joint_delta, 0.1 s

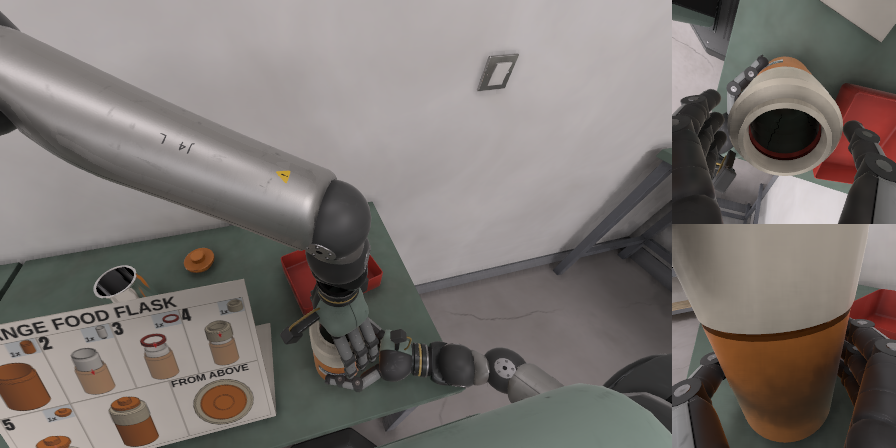R joints -33 39 -8 120 -37 21 104, 328 -77 63, 40 91 -9, 91 -40 0, 94, tips 0 -59 145, 23 52 147, 0 53 147, -23 53 147. L joints 119 -5 -109 118 -58 16 54, 325 -74 160, -1 0 -100, 93 36 0, 119, tips 0 70 145, 23 -67 147, 0 -67 146, -23 -68 147. Torso joints 731. Base. Camera 131 -22 657, 66 -17 -73, -25 -97 0

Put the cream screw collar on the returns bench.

R531517491488474516510485t500535499i500483500m500481500r500482500 L524493483504530510219499t500500500i500500500m500500500r500500500 B500500500
